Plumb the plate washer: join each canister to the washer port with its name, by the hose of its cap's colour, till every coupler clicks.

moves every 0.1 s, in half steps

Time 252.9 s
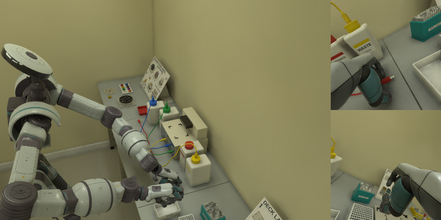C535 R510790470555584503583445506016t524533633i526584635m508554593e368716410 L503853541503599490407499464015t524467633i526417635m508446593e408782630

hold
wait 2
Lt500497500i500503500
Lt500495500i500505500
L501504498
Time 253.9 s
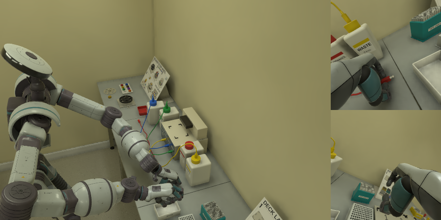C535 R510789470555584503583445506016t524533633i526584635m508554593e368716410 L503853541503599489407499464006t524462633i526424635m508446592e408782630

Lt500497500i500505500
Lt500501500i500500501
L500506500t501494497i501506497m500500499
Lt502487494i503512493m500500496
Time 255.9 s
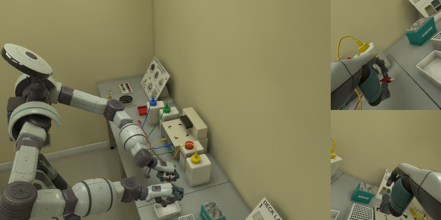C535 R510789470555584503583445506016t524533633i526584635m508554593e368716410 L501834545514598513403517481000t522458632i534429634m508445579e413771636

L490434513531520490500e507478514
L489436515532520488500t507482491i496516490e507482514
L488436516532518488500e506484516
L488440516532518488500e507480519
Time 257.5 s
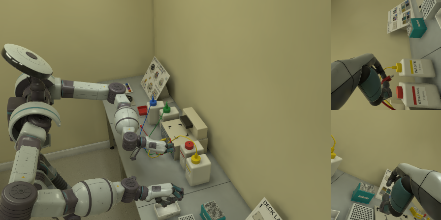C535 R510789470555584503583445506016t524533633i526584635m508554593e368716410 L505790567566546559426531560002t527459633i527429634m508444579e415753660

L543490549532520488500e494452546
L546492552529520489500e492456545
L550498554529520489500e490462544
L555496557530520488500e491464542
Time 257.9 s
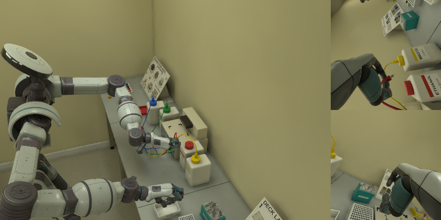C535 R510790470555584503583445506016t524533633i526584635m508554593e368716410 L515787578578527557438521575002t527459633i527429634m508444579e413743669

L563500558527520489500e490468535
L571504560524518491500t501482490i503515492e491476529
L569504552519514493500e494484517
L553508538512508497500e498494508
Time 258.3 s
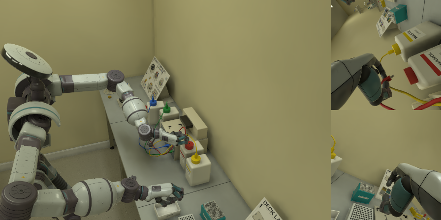C535 R510789470555584503583445506016t524533633i526584635m508554593e368716410 L529787589586511550449511585002t527459633i528428635m508444579e412738674

L533506520505506498500e499500502
L515502507t500481491i502518490
Lt500484493i501516492
Lt500486494i501514493m500501501
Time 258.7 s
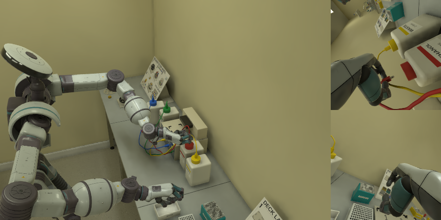C535 R510789470555584503583445506016t524533633i526584635m508554593e368716410 L533788591587509548451509587002t524458633i527428635m508444579e412738674

Lt501489495i502512494m500501502
Lt501491497i502509496m500501503
Lt501494498i501507497m500501504
Lt501496499i501505498m500500505
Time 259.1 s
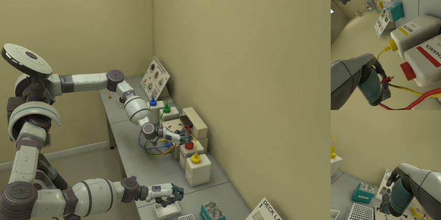C535 R510790470555584503583445506016t524533633i526584635m508554593e368716410 L533788591587509548451509587002t524459633i527428636m508445582e412738674

Lm500500505
Lm500500504
Lt500495498
Lm500500502
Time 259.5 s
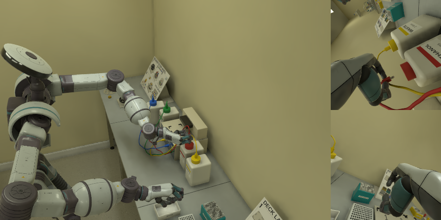C535 R510789470555584503583445506016t524533633i526584635m508554593e368716410 L533788591587509548451509587002t525459634i527428636m508446587e412738674

L503508499504500502500
L505524498507500503500
L506536496507500503500
L504538497505500504500
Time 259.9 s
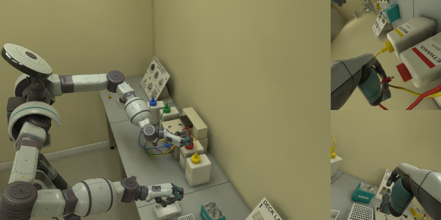C535 R510789470555584503583445506016t524533633i526584635m508554593e368716410 L534792591587509549451505587002t524459633i527428636m508446588e412740672

L501528498
L500518500e503504495
L498514499
L500510500
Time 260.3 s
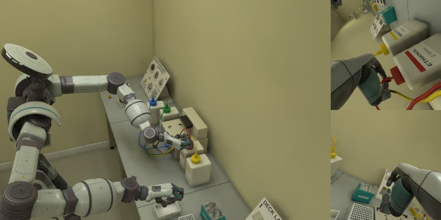C535 R510790470555584503583445506016t524533633i526584635m508554593e368716410 L534797591587509549451504587002t524459633i527428636m508446588e413742671

L500508500
hold
hold
Lt501494498i501506497m500500499
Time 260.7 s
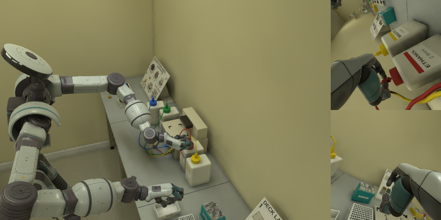C535 R510789470555584503583445506016t524533633i526584635m508554593e368716410 L534798591587509549451504587001t524459633i527428636m508446588e413742671

hold
L500504500
L500508500t501493497i501507496m500500499
L502510501
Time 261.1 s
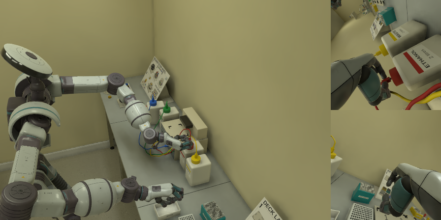C535 R510789470555584503583445506016t524533633i526584635m508554593e368716410 L534798591587509549451504587001t523458633i527428636m508446587e413743671

L501512503t502492497i502509495m500500499
L501512503
Lt503491497i502510495m500500499
hold
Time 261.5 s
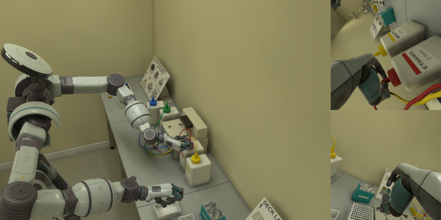C535 R510790470555584503583445506016t524533633i526584635m508554593e368716410 L534799591587509549451504587001t523458633i527428636m508445586e413744671

Lt503490496i502511494m500500498
hold
Lt501495498i501506497m500500499
L502502501t500501500i500501500m500500501
Li500499500
hold
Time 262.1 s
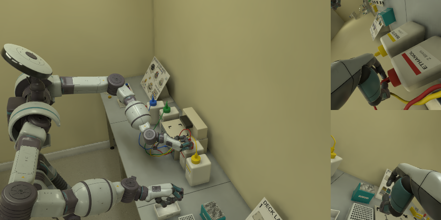C535 R510790470555584503583445506016t524533633i526584635m508554593e368716410 L534799591587510549451504587002t522459633i527428637m508446585e413744671

L503492504t500501500i500498500
L503478504t501502500
L501468503t500506500i499494499m500500501
L499466502t501507501i499492499m500500504e502474505
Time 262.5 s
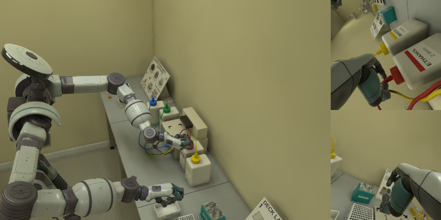C535 R510789470555584503583445506016t524533633i526584635m508554593e368716410 L534796591587509549451504587006t523461633i527425636m508445586e412742672

L499474502498500499500t501504500i499495499m500500505e500478504
Lt501500500i500499500m500500505e501490503
L500498500t500497500
Lm500500502
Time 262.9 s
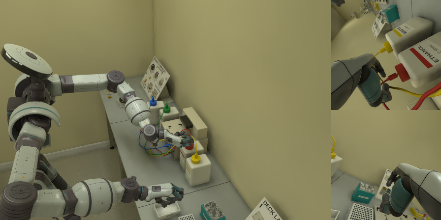C535 R510790470555584503584445506016t524533633i526584635m508554593e368716410 L534793591587509549451505587011t524464633i526420636m508446591e413739673

Li500501500
Lm500500501
hold
L500504500
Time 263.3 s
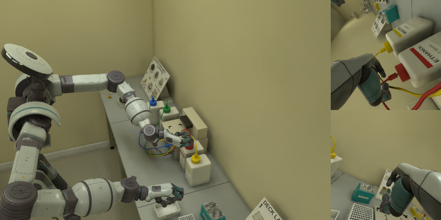C535 R510789470555584503583445506016t524533633i526584635m508554593e368716410 L534792591587509549451505587009t524462633i526421636m508446593e413739673

hold
hold
hold
Lt500499500i500502500
L498502499t500496500i500505500
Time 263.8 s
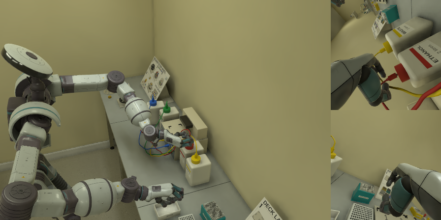C535 R510789470555584503583445506016t524533633i526584635m508554593e368716410 L534792591587509549451505587008t524462633i526421636m508446593e413739673

L500504500i501505500
L500506500t501496500i501505500
Lt501497500i501505500
L500504500t500497500i500505500
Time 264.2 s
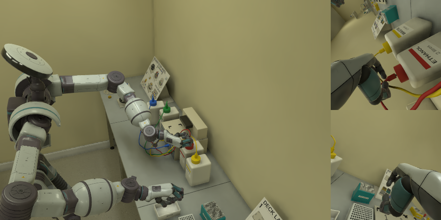C535 R510789470555584503583445506016t524533633i526584635m508554593e368716410 L534793591587509549451505587000t524458634i527428636m508446593e413740673

Lt500497500i500505500
Lt500496500i501505500
Lt500496499i501505499
Lt500500499i500502499
